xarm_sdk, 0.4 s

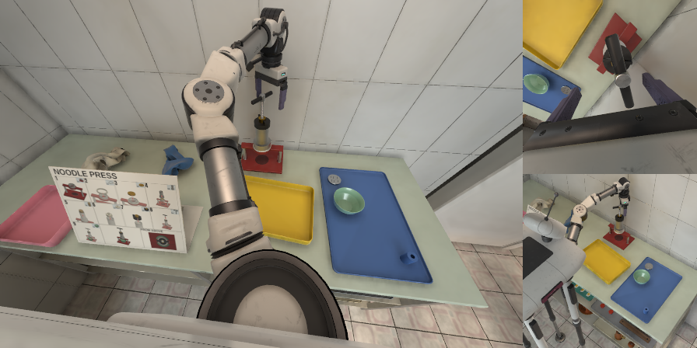R 889 46 1142, 0 0 -100, 65 76 0, 110. Base. Camera 246 8 1473, 64 7 -77, 11 -99 0
arm.set_servo_cartesian([888.6, 45.6, 1141.6, -179.8, -0.2, 139.3])
arm.set_gripper_position(850)
base.move(0.0, 0.0, 0.0)

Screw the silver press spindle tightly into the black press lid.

arm.set_servo_cartesian([889.0, 50.0, 1142.2, -179.8, -0.1, 139.1])
